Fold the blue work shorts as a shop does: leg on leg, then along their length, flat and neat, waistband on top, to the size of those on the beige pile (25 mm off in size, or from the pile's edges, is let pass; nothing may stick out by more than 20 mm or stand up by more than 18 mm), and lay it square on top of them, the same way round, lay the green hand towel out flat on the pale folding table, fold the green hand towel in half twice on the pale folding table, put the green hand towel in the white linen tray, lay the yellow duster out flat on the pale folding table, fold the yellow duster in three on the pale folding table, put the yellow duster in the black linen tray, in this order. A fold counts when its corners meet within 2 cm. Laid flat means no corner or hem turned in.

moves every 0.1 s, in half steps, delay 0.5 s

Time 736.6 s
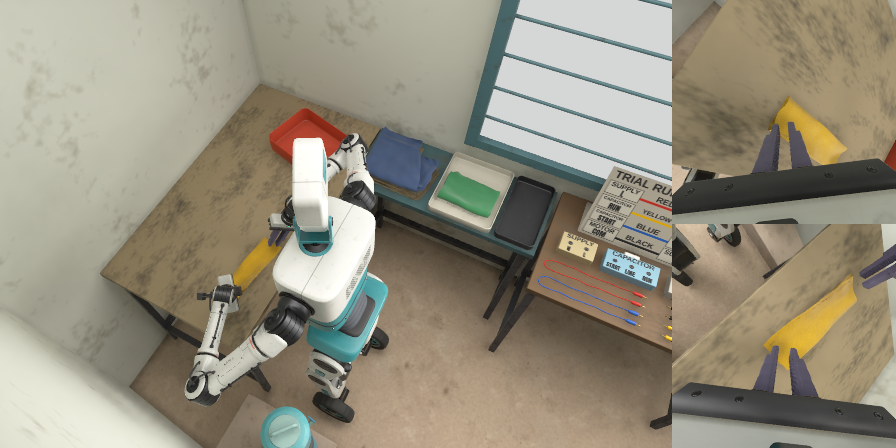C559 R421940493454588488414453480020e504866554 L388939443491588546481453586020e390874337

R504488501503514479500 L499488496481484495500
R504486501503516479505 L501488496479484493513
R504486499503516479500 L502488498479484493500
R502486498503514479505 L502488500479484493505
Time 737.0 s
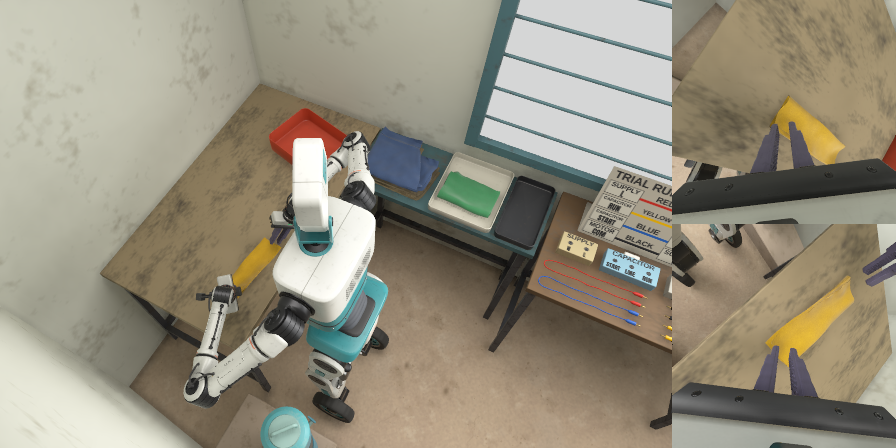C559 R423937494455589489413454481019e504865554 L388936441491589545480454587019e389873337

R501484496503514479500 L504488499479484493500
R501484496503514479500 L504486501481484495500
R502490498502508488500 L502490502490490498500
R500498500501504496500
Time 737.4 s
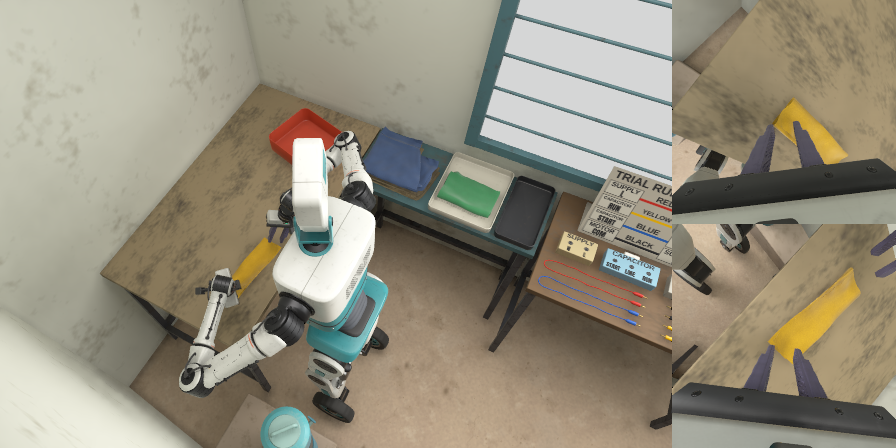C559 R424934494468595495406467490035e493864553 L388933440490595531468468589035e384872347

R500500500
hold
L500500500500498500500
R500500500500502500500 L500502502500486498500
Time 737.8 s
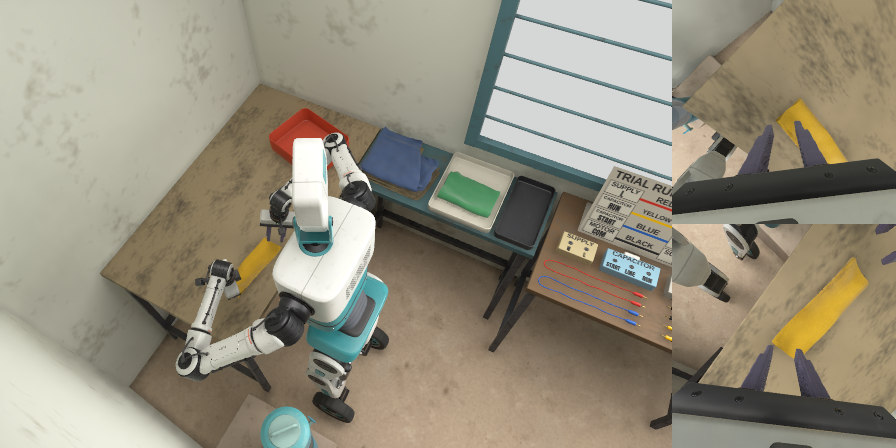C559 R424931493482598500402482500040e484864551 L389930441492598516457482588040e381872357

R500500500500504500500 L501502504501472496500
R500500500500506498500 L501500504501466496500
R500500498500506498500 L500500502501464496500
R498500498500506500500 L503500504501464496500
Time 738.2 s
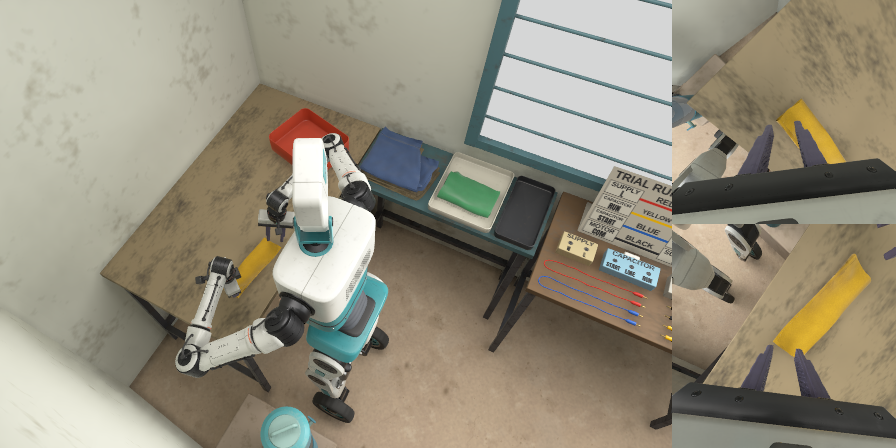C559 R424931493483598500402483500040e483864551 L389930440492598516456482588040e381872357

R498502500500506500500 L503500504501464496500
R500502502500506498500 L501500504501464496500
R500502500500506498500 L500500502501466496500
R498500500500506500500 L500500502501466496500
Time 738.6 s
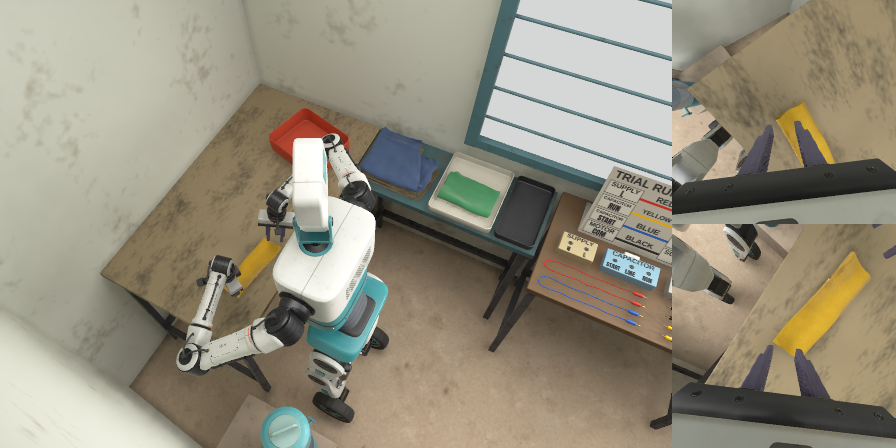C559 R424931493483599501401483504040e482864551 L389930441491599515439483577040e381874359

R498500500500506500500 L503500504501464496500
R500502500500506498500 L503500504501464496500
R500502500500506498500 L501500504501466496500
R500502500500506500500 L501500504503466495500
